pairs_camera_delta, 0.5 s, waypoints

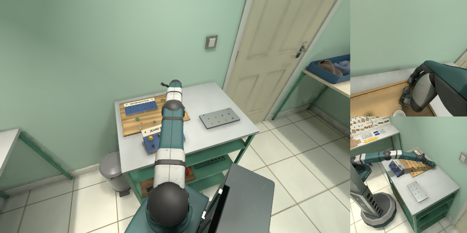R -24 -167 1198, -33 51 79, 47 -64 61, 4, tips 18 33 106, 18 60 107, 6 44 74. Base. Head -60 46. Camera 748, 0 -70 -72

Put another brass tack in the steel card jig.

position x=-1 y=+3 z=+2 rotation rx=-0.3 ry=+0.1 rz=+0.0 grip=-4 thumb thumb_x=+0 thumb_y=+5 thumb_z=+0 index index_x=+0 index_y=-6 index_z=+1 middle middle_x=+0 middle_y=+0 middle_z=+0 | base forward=+0 left=+0 turn_left=+0.0
